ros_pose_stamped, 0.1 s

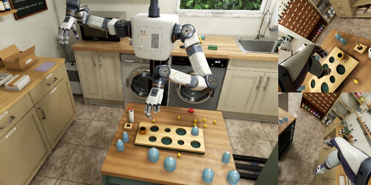R 379 -423 432, 0 0 -100, 100 0 0, 96, tips 15 -12 123, 21 106 124, 4 106 125, -13 107 122, -28 104 102. L 546 151 154, 2 9 -100, -99 14 -1, 49, tips 15 -15 124, 24 -79 125, 6 -79 125, -10 -40 66, -22 -39 60. Base. Camera 1314 384 818, -77 -31 -55, -36 93 -2
right_pose: {position: {x: 0.3786, y: -0.4235, z: 0.4316}, orientation: {x: -0.707, y: -0.707, z: -0.001, w: 0.001}}
right_gripper: {position: 0.0960}
right_thumb: {thumb_x: 0.0150, thumb_y: -0.0120, thumb_z: 0.1231}
right_index: {index_x: 0.0211, index_y: 0.1057, index_z: 0.1242}
right_middle: {middle_x: 0.0040, middle_y: 0.1062, middle_z: 0.1253}
right_ring: {ring_x: -0.0125, ring_y: 0.1067, ring_z: 0.1216}
right_little: {little_x: -0.0281, little_y: 0.1044, little_z: 0.1022}
left_pose: {position: {x: 0.5457, y: 0.1511, z: 0.1541}, orientation: {x: -0.654, y: 0.755, z: 0.029, w: 0.038}}
left_gripper: {position: 0.0494}
left_thumb: {thumb_x: 0.0152, thumb_y: -0.0148, thumb_z: 0.1240}
left_index: {index_x: 0.0240, index_y: -0.0793, index_z: 0.1249}
left_middle: {middle_x: 0.0060, middle_y: -0.0791, middle_z: 0.1250}
left_ring: {ring_x: -0.0102, ring_y: -0.0402, ring_z: 0.0663}
left_little: {little_x: -0.0216, little_y: -0.0392, little_z: 0.0596}
base: {forward: 0.0000, left: 0.0000, turn_left: 0.000}

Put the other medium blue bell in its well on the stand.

right_pose: {position: {x: 0.3785, y: -0.4197, z: 0.4329}, orientation: {x: -0.707, y: -0.707, z: 0.000, w: 0.000}}
right_thumb: {thumb_x: 0.0149, thumb_y: -0.0119, thumb_z: 0.1231}
left_pose: {position: {x: 0.5456, y: 0.1543, z: 0.1537}, orientation: {x: -0.655, y: 0.754, z: 0.028, w: 0.037}}
left_gripper: {position: 0.0493}
left_thumb: {thumb_x: 0.0150, thumb_y: -0.0149, thumb_z: 0.1240}
left_index: {index_x: 0.0240, index_y: -0.0798, index_z: 0.1249}
left_ring: {ring_x: -0.0103, ring_y: -0.0403, ring_z: 0.0657}
left_little: {little_x: -0.0214, little_y: -0.0390, little_z: 0.0596}
base: {forward: 0.0000, left: 0.0002, turn_left: -0.059}
